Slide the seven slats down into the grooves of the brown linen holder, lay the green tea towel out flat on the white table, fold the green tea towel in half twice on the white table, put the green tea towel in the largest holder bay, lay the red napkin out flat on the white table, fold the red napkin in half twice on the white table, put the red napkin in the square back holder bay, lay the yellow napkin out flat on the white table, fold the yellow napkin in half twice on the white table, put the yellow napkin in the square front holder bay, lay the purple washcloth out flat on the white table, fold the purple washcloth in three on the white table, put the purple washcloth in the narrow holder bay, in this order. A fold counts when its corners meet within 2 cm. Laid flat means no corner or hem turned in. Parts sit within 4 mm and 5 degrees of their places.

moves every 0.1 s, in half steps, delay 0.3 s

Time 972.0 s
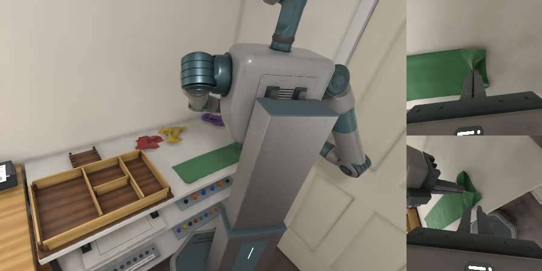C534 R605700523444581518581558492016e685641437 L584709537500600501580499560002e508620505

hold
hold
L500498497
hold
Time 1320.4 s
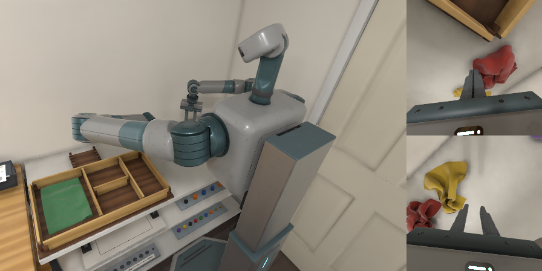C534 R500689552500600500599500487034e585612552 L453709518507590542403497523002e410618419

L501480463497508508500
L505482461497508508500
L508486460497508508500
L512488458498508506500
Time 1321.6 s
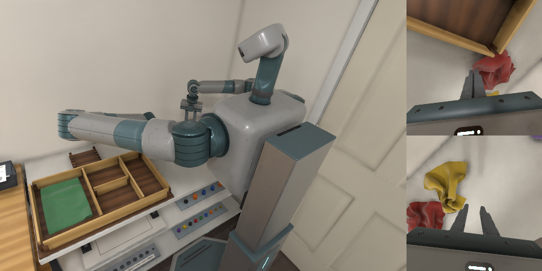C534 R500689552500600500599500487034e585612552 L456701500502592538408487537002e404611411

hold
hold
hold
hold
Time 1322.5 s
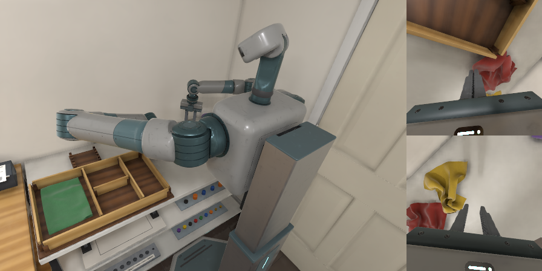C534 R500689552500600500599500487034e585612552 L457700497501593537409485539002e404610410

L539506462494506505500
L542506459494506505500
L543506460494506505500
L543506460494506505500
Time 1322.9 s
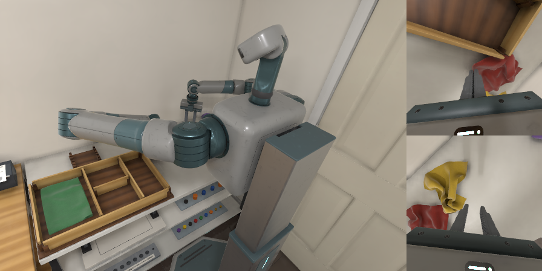C534 R500689552500600500599500487034e585612552 L462701493500594535410485542002e404610412

L542506462494506505500
L544506463494508505500
L545506464494510505500e514504528
L545504464494510505500e515504529
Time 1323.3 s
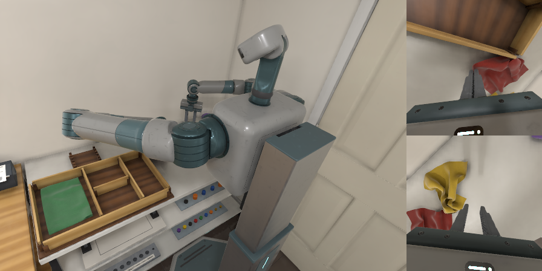C534 R500689552500600500599500487034e585612552 L469703486499595531412484545002e406612415

L545504464495510504500e515504529
L547504465495510504500e517510528
L545506467495510504500e518512529
R501496498 L544504466495510504500
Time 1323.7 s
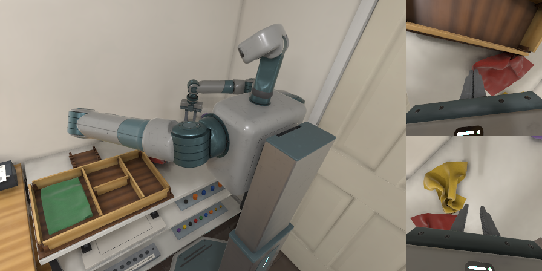C534 R500689552500600500599500487034e585612552 L476704480497596528415483550002e408613419

L541504466495510504500
L533504473495508504500
L526502479
hold
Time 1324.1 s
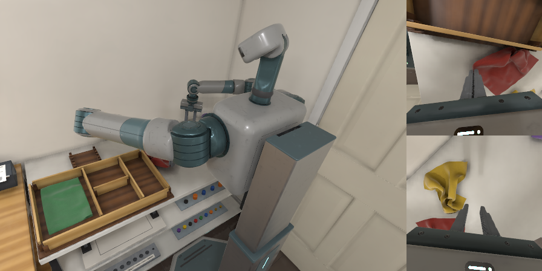C534 R500689552500600500599500487034e585612552 L483705475497597526419483556002e411615424

L506500492500502500500
hold
hold
L501498498
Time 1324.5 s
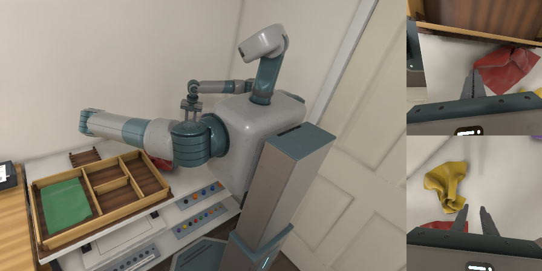C534 R500689552500600500599500487034e585612552 L487705472496597524421483558002e413617427

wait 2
R499500492500496500500
R497504485500490500500
R492512474500478500500
R491516466500470500500
R487520457500464500500
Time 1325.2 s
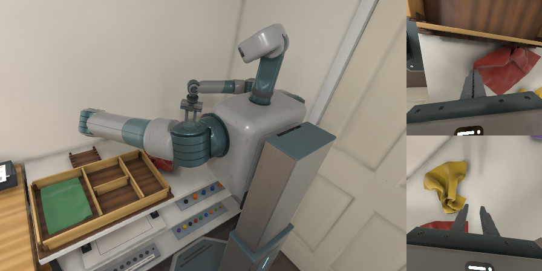C534 R500689552500600500599500487034e585612552 L487705472497597524421483559002e413617427

R487522455500460500500
R485522453500458500500
R486524452500458500500
R486524452500458500500
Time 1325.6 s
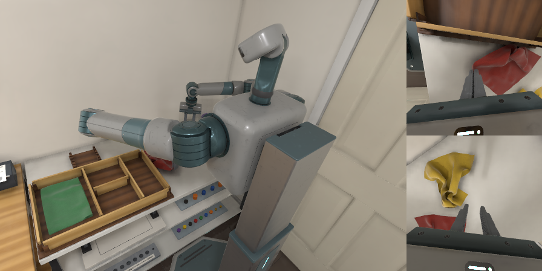C534 R498691547500600500600500502034e583613551 L487705472497597524421483559002e413617427

R488524453500458500500
R488524453499458502500
R486522452499458502500e475508493
R486522452500458500500
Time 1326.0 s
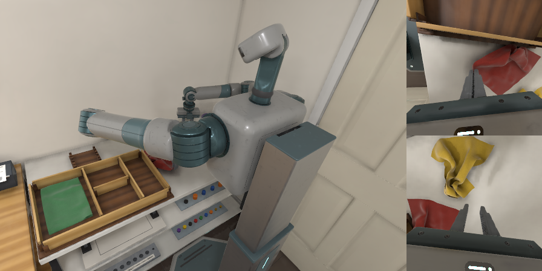C534 R496696539500600500596500527034e580616550 L487705472497597524421483559002e413617427

R488522453500460500500
R487522455500460500500
R487522457500462500500
R490518464500470500500
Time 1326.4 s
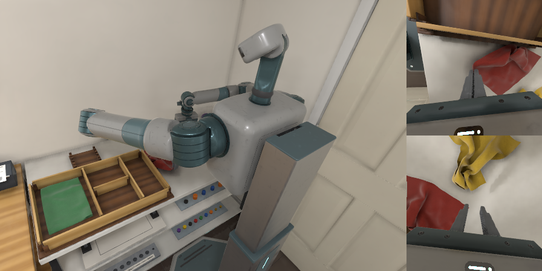C534 R494700531500600500587500549034e576618549 L487705472497597524421483559002e413617427

R493512472500478500500
R498506483
R500502493
hold
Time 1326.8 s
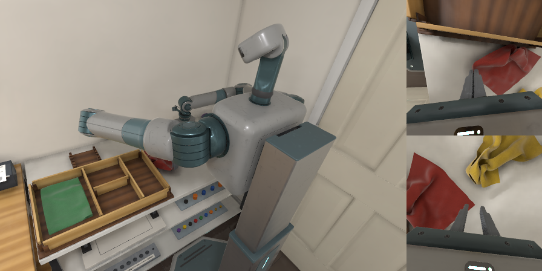C534 R492704524500600500574500567034e572619548 L487705472497597524421483559002e413617427

hold
R500510500
R500522500
R500532500
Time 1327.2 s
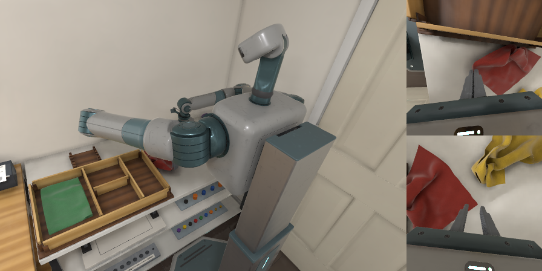C534 R491705522500600500570500571034e571620547 L487705472497597524421483559002e413617427

R500536500499498502500
R500532500
R501526498
R501520498500500500500
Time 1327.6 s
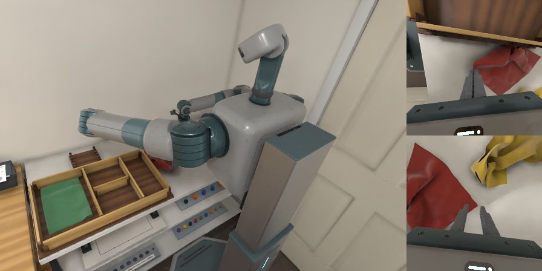C534 R491709522501600500570500571034e571622547 L487705472497597524421483559002e413617427

R501518498
R501514498
R501510498
R501506498
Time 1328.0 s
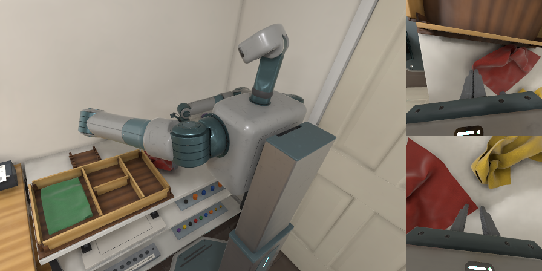C534 R491714522500600499570501571034e571625546 L487705472497597524421483559002e413617427

hold
hold
R501506498500500500503
R501506498501500498503
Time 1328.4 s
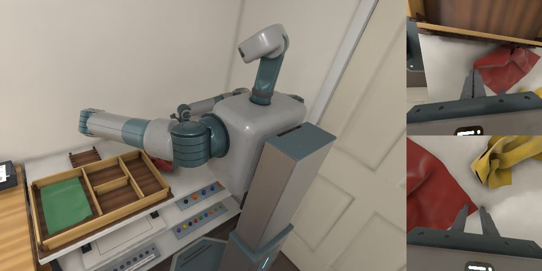C534 R491715522500600499570501571034e571626545 L487705472497597524421483559002e413617427

R501506496501500498490
R499504494
R501506496500500500495
R499506494500500500500
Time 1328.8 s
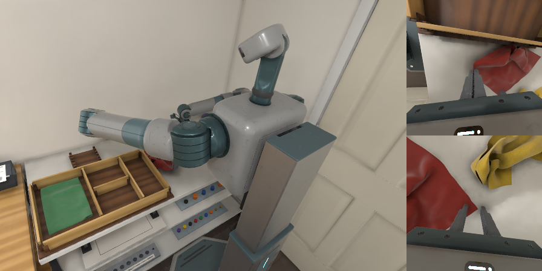C534 R491715522500600499570501571027e571626545 L487705472497597524421483559002e413617427

R499506494500500500495
R498506493
R499506494501500498496
R498506493
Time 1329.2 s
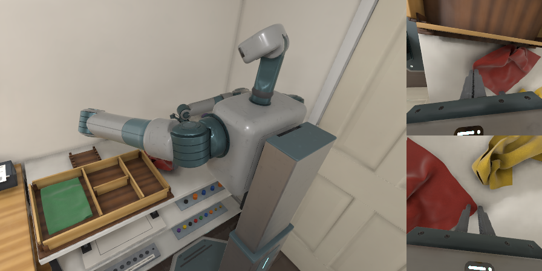C534 R490715522499600499570501571017e570626545 L487705472497597524421483559002e413617427

R498506493501500498496
R498506493
R499506494500500500495
R499506494
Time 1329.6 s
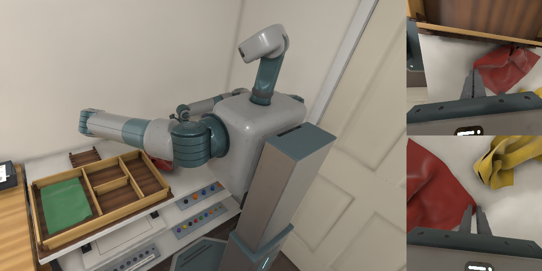C534 R490715521500600499570501572007e569626545 L487705472497597524421483559002e413617427

R500506493
hold
hold
R501506496
hold
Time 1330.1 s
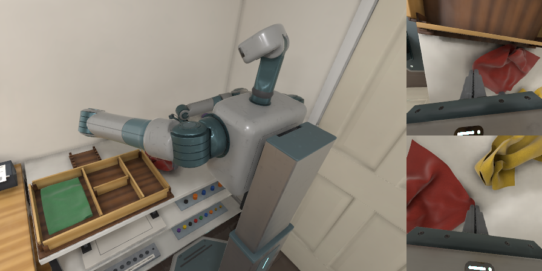C534 R489715521500600500570500571002e568626545 L487705472497597524421483559002e413617427

hold
R502502497498502499500 L500498500499500502500
R502498497498506499500 L499496504
R504492498500512500500 L497492508498502503500
R507484500500516500500 L496490512498502503500
R509476502500518500500 L493488515496504505500
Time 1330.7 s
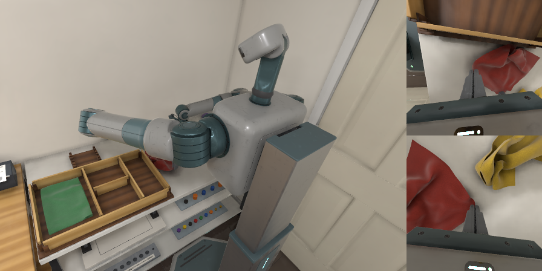C534 R489715521500600499570500571002e568626545 L487705472496597524421483559002e413617427

R509472504500520500500 L494488518494504505500
R511472506500524500500 L493486520494504505500
R514472508502530501500 L491484521495504504500
R517470511502536501500 L489484524495504504500
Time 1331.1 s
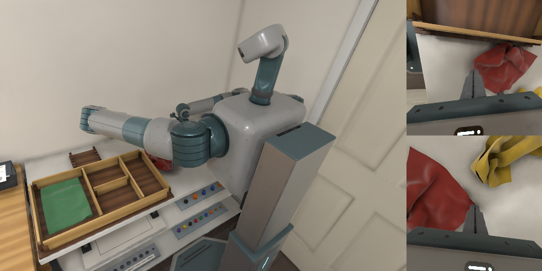C534 R490712521500600499576500565002e569626545 L486704474495597522422482560002e414615429

R519470515500540503500 L486482525495506504500
R521472516500542503500 L485480526495508504500
R522472514502544504500 L485480526496508502500
R523472515503544502500e526488509 L487480527496508502500e503468512
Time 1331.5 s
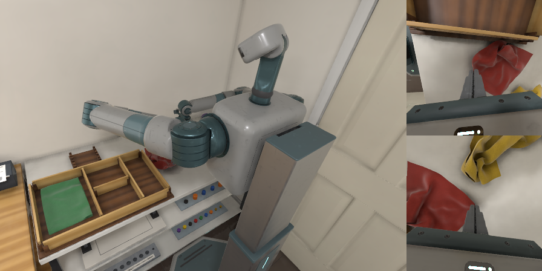C534 R492708523499600500587501550002e572624546 L484702478493598519424483563002e415611432

R523472515503544502500 L484480528496506502500
R525472517502544501500 L485480526495506504500
R525472517500544503500 L485480526495506504500
R523472515502544504500 L488480526495508504500
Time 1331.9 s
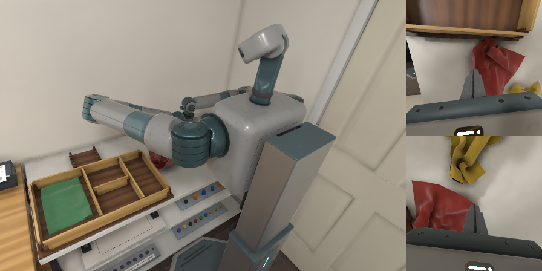C534 R495703526497600501596502527002e578623548 L482698483493598516427484567002e415606434

R523472515502546504500 L487480527496508502500
R522474514503546502500 L485478526496506502500
R522474514502544501500 L484480528496506502500
R521474516500544503500 L483480529498506503500
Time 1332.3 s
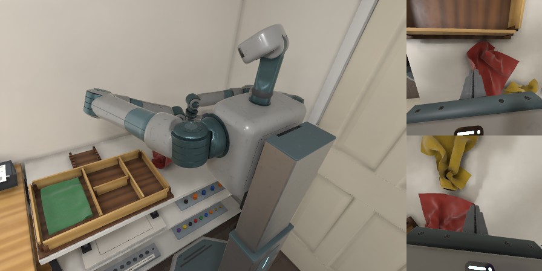C534 R499699529496600503600504501002e583621549 L479695488491599513430485570002e416601436

R518474516501544506500 L481482531499506502500
R518476516501544506500 L483482532499506502500
R517476518501544506500 L483482532500506500500
R517476518501544506500 L483482532500506500500
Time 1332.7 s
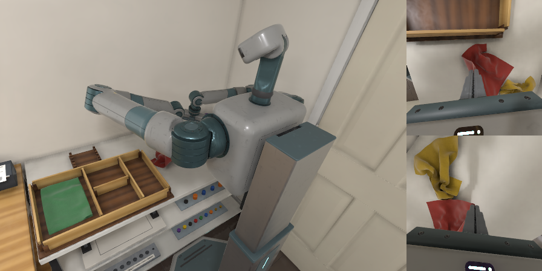C534 R503695532495600505597506475002e587620550 L476692493491599511433485573002e417598438

R517474518501544506500 L481480531500506500500
R517476518501544506500 L480480533e506482509
R517476518501544506500e519492502 L481480531502506501500
R515476517501544506500e516490502 L481482531
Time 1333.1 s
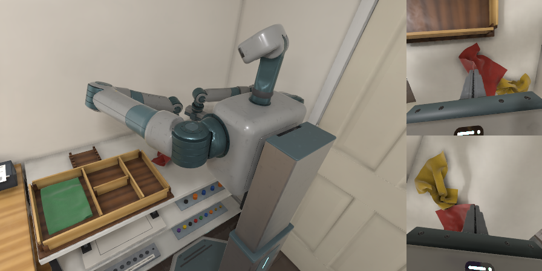C534 R506691536493600507587509451002e592620551 L473690499491599511436486575002e418596439

R515476514502540504500 L484482528502506501500
R513484510502532504500 L486486522499504502500
R510486507500524503500 L489488517
hold
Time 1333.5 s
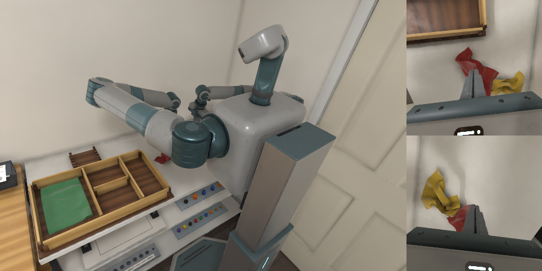C534 R508687539491599509571512431002e596619551 L470687504491599512438485577002e418592440

hold
hold
hold
hold
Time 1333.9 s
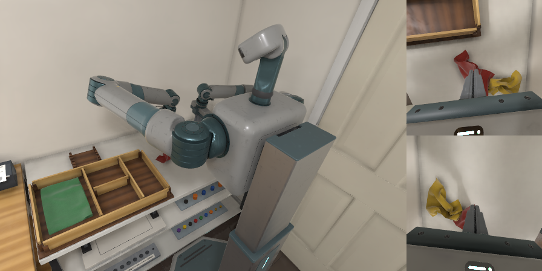C534 R510685540491599510561513422002e599618551 L468685507491599511439486578002e419591441

hold
R500496497 L498498496
hold
hold
R500498497
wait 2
R500496497 L500496497
R500486497e496488499 L500486497e500496500
R500472497e496474499 L500472497e500480500
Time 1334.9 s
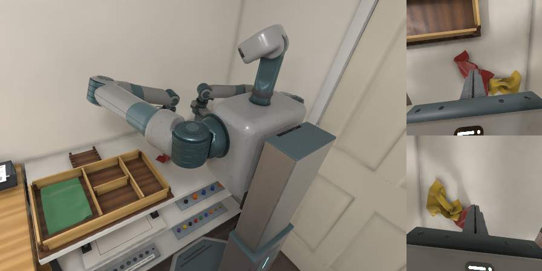C534 R510685540491599510561513422002e598618551 L468685507491599511439485578002e419591441

R501454498e496458499 L501456496e500464500
R502442497e497448500 L501444496e500450500
R502432497e496442502 L501434496e500444500
R501438498e494446501 L500438497e500446500
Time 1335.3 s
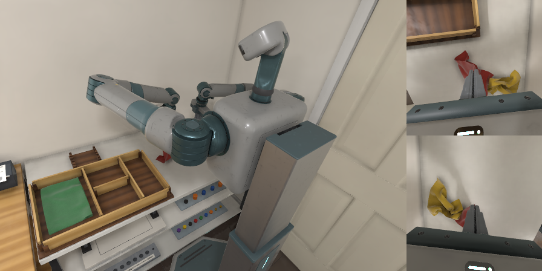C534 R509682540491599510561513422002e598616551 L468682507491599511439485578002e419590440

R501444498e494450501 L500444497e500450500
R500454497e496456499 L500454497e502458501
R500452497e496454499 L500452497e502456501
R500450497e496452499 L500450497e502454501
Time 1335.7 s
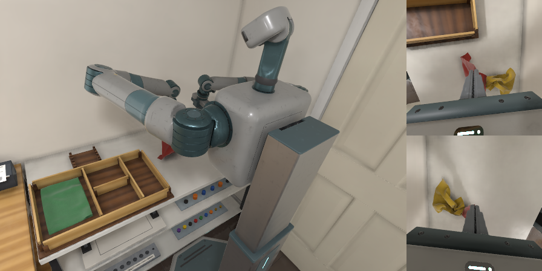C534 R510673540491599510561513422002e598607552 L468673507491599511439485578002e419580440

R501446498e496450499 L500446497e502450501
R501446498e496450499 L500446497e502450501
R501444498e496448499 L500446497e500450500
R501444498e496446499 L500444497e500448500
